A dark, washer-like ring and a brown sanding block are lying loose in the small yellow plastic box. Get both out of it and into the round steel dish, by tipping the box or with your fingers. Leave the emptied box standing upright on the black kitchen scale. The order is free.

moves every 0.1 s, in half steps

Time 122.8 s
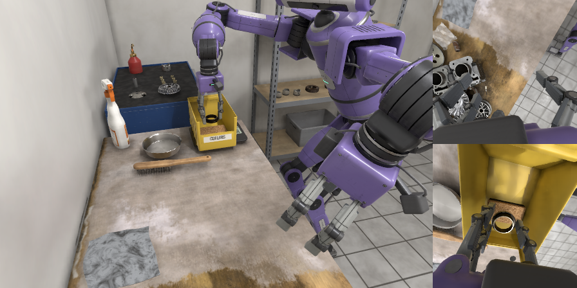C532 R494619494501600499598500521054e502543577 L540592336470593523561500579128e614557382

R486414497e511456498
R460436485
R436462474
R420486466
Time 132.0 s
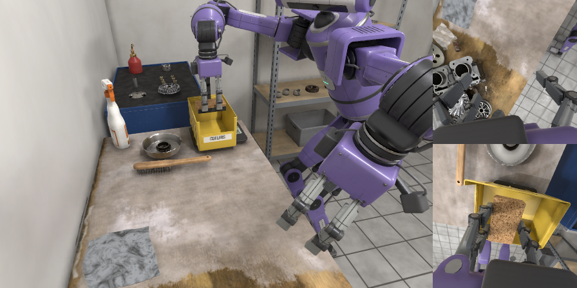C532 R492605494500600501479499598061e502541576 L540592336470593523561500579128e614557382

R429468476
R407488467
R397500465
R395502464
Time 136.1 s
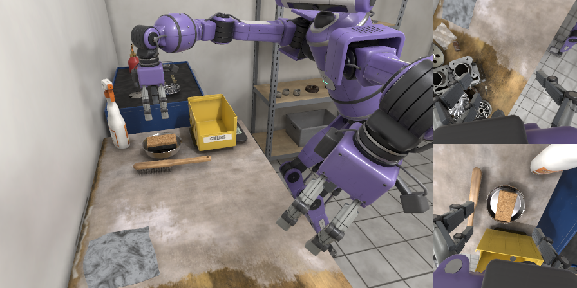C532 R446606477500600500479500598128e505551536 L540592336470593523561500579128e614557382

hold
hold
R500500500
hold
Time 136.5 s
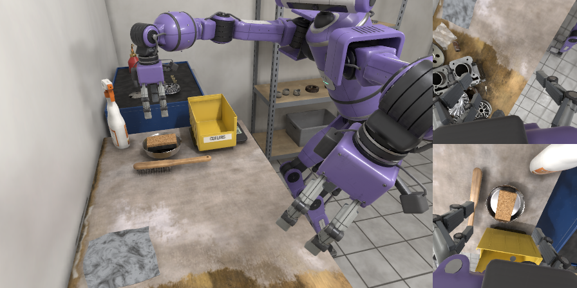C532 R446605477500600500479500598128e505550535 L540592336470593523561500579128e614557382

hold
hold
hold
hold
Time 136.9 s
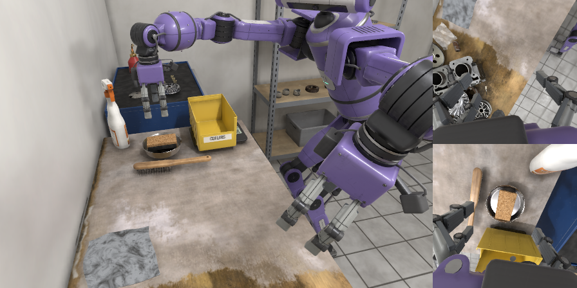C532 R446605477500600500479500598128e505550535 L540592336470593523561500579128e614557382

hold
hold
hold
hold
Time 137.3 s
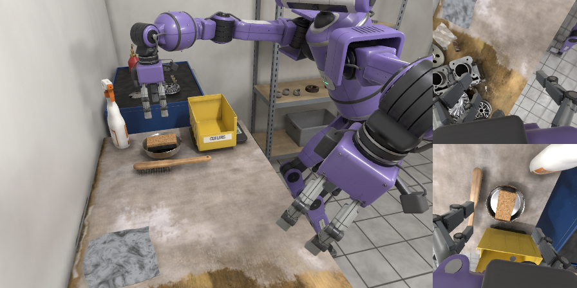C532 R446605477500600500479500598128e505550535 L540592336470593523561500579128e614557382

done
